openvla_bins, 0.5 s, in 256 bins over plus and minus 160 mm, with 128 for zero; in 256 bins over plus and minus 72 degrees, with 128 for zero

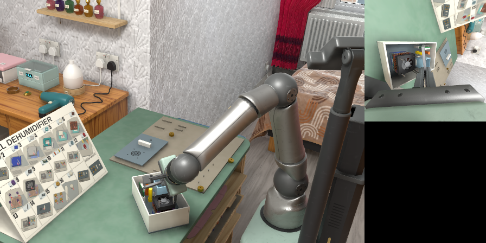R -57 187 1271, -29 28 91, -32 -93 19, 5. Base. Camera 921, 5 -88 -47

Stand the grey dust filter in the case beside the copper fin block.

121 118 144 97 130 112 0 128 128 128
